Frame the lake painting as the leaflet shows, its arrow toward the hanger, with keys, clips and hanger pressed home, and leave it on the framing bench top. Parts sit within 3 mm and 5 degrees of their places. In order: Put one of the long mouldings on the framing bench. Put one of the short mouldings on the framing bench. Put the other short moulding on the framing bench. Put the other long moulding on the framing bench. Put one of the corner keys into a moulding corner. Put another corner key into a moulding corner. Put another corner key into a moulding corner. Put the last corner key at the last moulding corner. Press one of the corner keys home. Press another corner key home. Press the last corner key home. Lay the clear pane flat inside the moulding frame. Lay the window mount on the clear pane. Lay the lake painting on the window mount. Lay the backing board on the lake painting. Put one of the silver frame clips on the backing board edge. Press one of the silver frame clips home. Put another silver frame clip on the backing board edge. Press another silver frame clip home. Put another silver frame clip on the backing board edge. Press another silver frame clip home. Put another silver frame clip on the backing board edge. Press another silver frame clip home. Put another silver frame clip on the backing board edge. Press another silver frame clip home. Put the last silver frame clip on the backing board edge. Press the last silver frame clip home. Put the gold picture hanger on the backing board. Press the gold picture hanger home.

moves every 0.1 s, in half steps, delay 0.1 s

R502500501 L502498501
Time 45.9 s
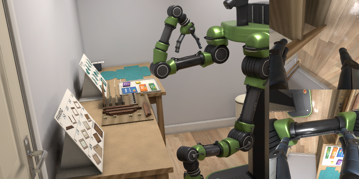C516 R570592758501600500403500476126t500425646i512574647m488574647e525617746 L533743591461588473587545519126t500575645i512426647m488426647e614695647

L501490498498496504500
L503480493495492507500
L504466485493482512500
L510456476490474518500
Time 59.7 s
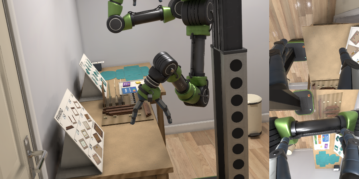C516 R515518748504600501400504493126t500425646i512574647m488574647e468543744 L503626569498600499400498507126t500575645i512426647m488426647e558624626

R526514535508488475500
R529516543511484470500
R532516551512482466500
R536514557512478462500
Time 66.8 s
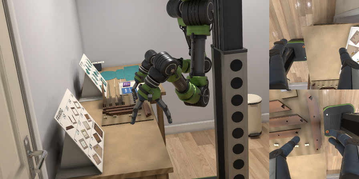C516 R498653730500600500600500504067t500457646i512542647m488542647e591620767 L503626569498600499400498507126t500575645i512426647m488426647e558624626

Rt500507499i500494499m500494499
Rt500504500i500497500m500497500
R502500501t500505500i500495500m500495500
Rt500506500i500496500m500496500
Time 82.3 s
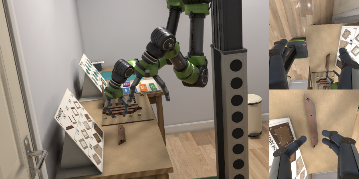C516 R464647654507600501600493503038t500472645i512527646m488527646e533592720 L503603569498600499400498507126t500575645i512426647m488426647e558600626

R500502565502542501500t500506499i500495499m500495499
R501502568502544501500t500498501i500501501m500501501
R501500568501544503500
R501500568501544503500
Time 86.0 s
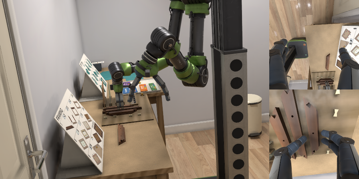C516 R461661724500600495507495400036t500473645i512526647m488526647e542600744 L503603569498600499400498507126t500575645i512426647m488426647e558600626

R503514499
R503516499
R502514501
R502514501
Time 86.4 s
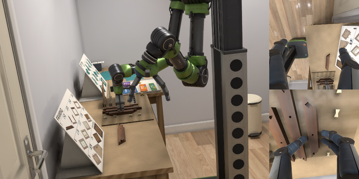C516 R461664724500600495507495400036t500473645i512526647m488526647e542600744 L503603569498600499400498507126t500575645i512426647m488426647e558600626

R502514501
R502514501
R502514501
R502514501
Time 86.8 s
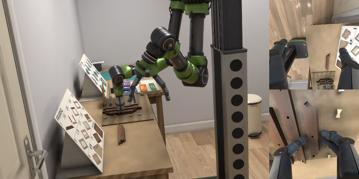C516 R461666724501600495507495400036t500473645i512526647m488525647e541600744 L503603569498600499400498507126t500575645i512426647m488426647e558600626

R502512501
R502510501
hold
hold
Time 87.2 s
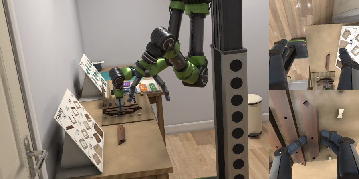C516 R461668724500600495507495400036t500473645i512526647m488526647e541600744 L503603569498600499400498507126t500575645i512426647m488426647e558600626

R501500503
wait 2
Rt500507500i500494500m500495500
Rt500510500
Rt500505500m500494500
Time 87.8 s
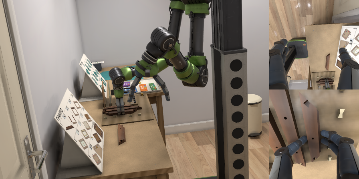C516 R461668724500600495507495400030t500476645i512523647m488524647e541600744 L503603569498600499400498507126t500575645i512426647m488426647e558600626

Rt500505500i500494500m500494500
Rt500503499i500497499m500497499
Rt500508497i500494498m500494498
Rt500513494i500491496m500491496
Rt500514494i500490496m500490496
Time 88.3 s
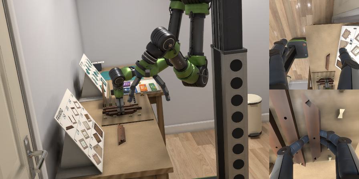C516 R461668724500600495507495400024t500480645i512521647m488521647e541600744 L503603569498600499400498507126t500575645i512426647m488426647e558600626

Rt500513495i500489496m500489496
Rt500511496i500488496
Rm500488496
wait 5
R502480501
R506462496
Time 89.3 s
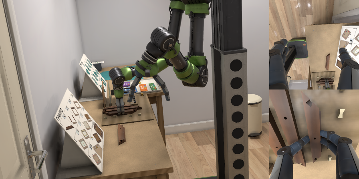C516 R461668724500600495507495400023t500481644i512522647m488522647e541600744 L503603569498600499400498507126t500575645i512426647m488426647e558600626

R519452471
R535458443498500499500
R548472418
R553486407
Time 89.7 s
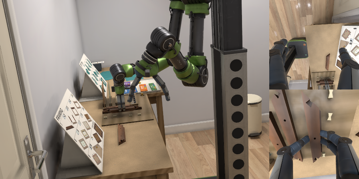C516 R464662718500600495507495400023t500481644i512521647m488522647e542600744 L503603569498600499400498507126t500575645i512426647m488426647e558600626

R555496402498500499500
R556498400496500498500
R556500400
R555500402496500498500
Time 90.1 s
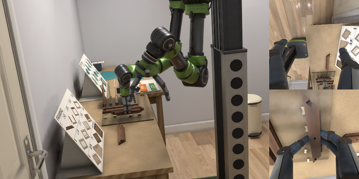C516 R473661702500600494507494400023t500481644i512521647m488522647e544600740 L503603569498600499400498507126t500575645i512426647m488426647e558600626

R555502402496500498500
R552506405
R540524423
R525540448
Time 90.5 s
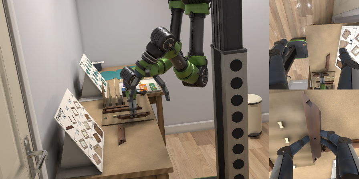C516 R481662686501600493507493400023t500481644i512521647m488522647e543599735 L503603569498600499400498507126t500575645i512426647m488426647e558600626

R512546472
R502540490
R499524497
R499512502498500499500t500510497i500487496
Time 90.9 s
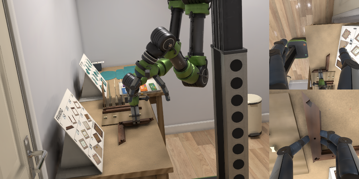C516 R483669680501600493507493400023t500481644i512521647m488522647e541598731 L503603569498600499400498507126t500575645i512426647m488426647e558600626

hold
hold
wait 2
R499500502
R497500501497502501500
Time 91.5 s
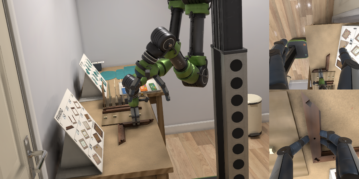C516 R483670680502600492507492401023t500481645i512521647m488521647e541598731 L503603569498600499400498507126t500575645i512426647m488426647e558600626

R497502501
R497500501
R499500502
R497500501
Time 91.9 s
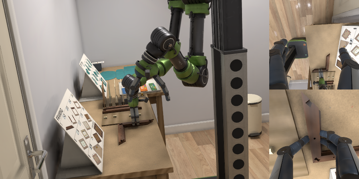C516 R482670680501600491506491401023t500481645i512521647m488521647e541597731 L503603569498600499400498507126t500575645i512426647m488426647e558600626

R499500502499500502500
R497502501
hold
R499502502
